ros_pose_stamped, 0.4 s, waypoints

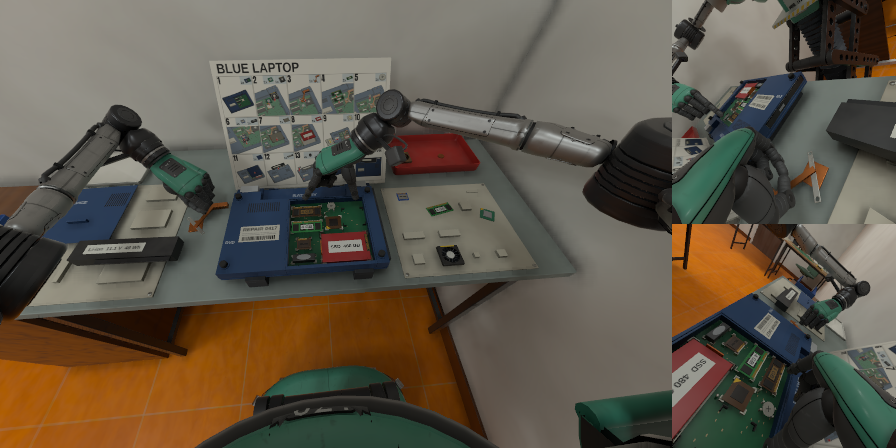R 513 -38 54, -4 8 -100, 1 100 8, 71, tips 15 -12 123, 15 104 124, 7 43 74, -10 40 66, -21 39 60. L 536 276 2, -5 -8 -100, 52 85 -9, 0, tips 18 -39 106, 19 -51 108, 7 -44 68, -10 -41 60, -22 -41 55. Base. Head -6 46. Camera 137 -8 453, 59 -7 -80, -10 -100 1
right_pose: {position: {x: 0.5132, y: -0.0380, z: 0.0541}, orientation: {x: -0.004, y: -0.999, z: -0.038, w: 0.019}}
right_gripper: {position: 0.0706}
right_thumb: {thumb_x: 0.0149, thumb_y: -0.0118, thumb_z: 0.1231}
right_index: {index_x: 0.0150, index_y: 0.1043, index_z: 0.1242}
right_middle: {middle_x: 0.0066, middle_y: 0.0433, middle_z: 0.0739}
right_ring: {ring_x: -0.0097, ring_y: 0.0404, ring_z: 0.0661}
right_little: {little_x: -0.0212, little_y: 0.0390, little_z: 0.0598}
left_pose: {position: {x: 0.5365, y: 0.2764, z: 0.0021}, orientation: {x: -0.273, y: -0.961, z: 0.045, w: 0.012}}
left_gripper: {position: 0.0000}
left_thumb: {thumb_x: 0.0177, thumb_y: -0.0393, thumb_z: 0.1057}
left_index: {index_x: 0.0192, index_y: -0.0510, index_z: 0.1075}
left_middle: {middle_x: 0.0068, middle_y: -0.0440, middle_z: 0.0681}
left_ring: {ring_x: -0.0101, ring_y: -0.0414, ring_z: 0.0605}
left_little: {little_x: -0.0218, little_y: -0.0407, little_z: 0.0549}
base: {forward: 0.0000, left: 0.0000, turn_left: 0.000}
head: {pan: -0.100, tilt: 0.798}

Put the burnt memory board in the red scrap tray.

right_pose: {position: {x: 0.5020, y: -0.0006, z: 0.0561}, orientation: {x: -0.002, y: -0.997, z: -0.012, w: 0.071}}
right_gripper: {position: 0.0481}
right_thumb: {thumb_x: 0.0150, thumb_y: 0.0057, thumb_z: 0.1243}
right_index: {index_x: 0.0151, index_y: 0.0907, index_z: 0.1257}
right_middle: {middle_x: 0.0066, middle_y: 0.0433, middle_z: 0.0732}
right_little: {little_x: -0.0210, little_y: 0.0390, little_z: 0.0600}
left_pose: {position: {x: 0.5364, y: 0.2763, z: 0.0021}, orientation: {x: -0.273, y: -0.961, z: 0.045, w: 0.012}}
left_thumb: {thumb_x: 0.0177, thumb_y: -0.0409, thumb_z: 0.1053}
left_index: {index_x: 0.0197, index_y: -0.0498, index_z: 0.1065}
left_middle: {middle_x: 0.0068, middle_y: -0.0440, middle_z: 0.0682}
left_ring: {ring_x: -0.0102, ring_y: -0.0416, ring_z: 0.0603}
left_little: {little_x: -0.0212, little_y: -0.0408, little_z: 0.0544}
base: {forward: 0.0000, left: 0.0001, turn_left: 0.000}
